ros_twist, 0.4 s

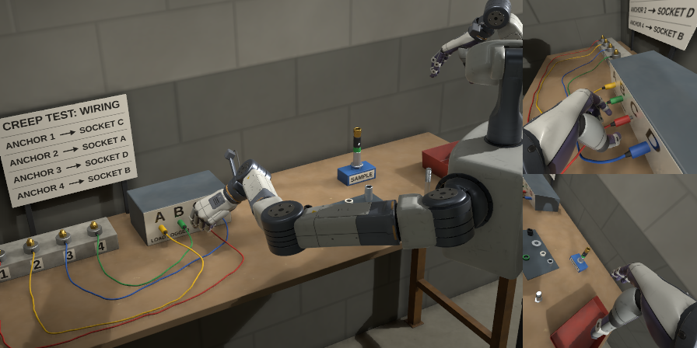R 368 -459 359, 0 0 -100, 100 0 0, 96, tips 15 -12 123, 21 106 124, 4 106 125, -13 107 122, -28 104 102. L 775 197 57, 46 -21 -87, -41 -91 0, 22, tips 15 -21 124, 15 -73 125, 7 -43 74, -10 -40 66, -21 -39 59. Base. Camera -395 1374 1022, 57 -69 -45, -79 -62 -4

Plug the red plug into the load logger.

right_twist: {linear: {x: 0.000, y: 0.000, z: 0.000}, angular: {x: 0.00, y: 0.00, z: 0.00}}
right_gripper: {position: 0.096}
right_thumb: {thumb_x: 0.000, thumb_y: 0.000, thumb_z: 0.000}
right_index: {index_x: 0.000, index_y: 0.000, index_z: 0.000}
right_middle: {middle_x: 0.000, middle_y: 0.000, middle_z: 0.000}
right_ring: {ring_x: 0.000, ring_y: 0.000, ring_z: 0.000}
right_little: {little_x: 0.000, little_y: 0.000, little_z: 0.000}
left_twist: {linear: {x: 0.022, y: -0.010, z: -0.003}, angular: {x: 0.00, y: 0.00, z: 0.00}}
left_gripper: {position: 0.023}
left_thumb: {thumb_x: 0.000, thumb_y: 0.000, thumb_z: 0.000}
left_index: {index_x: 0.000, index_y: 0.000, index_z: 0.000}
left_middle: {middle_x: 0.000, middle_y: 0.000, middle_z: 0.000}
left_ring: {ring_x: 0.000, ring_y: 0.000, ring_z: 0.000}
left_little: {little_x: 0.000, little_y: 0.000, little_z: 0.000}
cmd_vel: {linear: {x: 0.000, y: 0.000}, angular: {z: 0.000}}
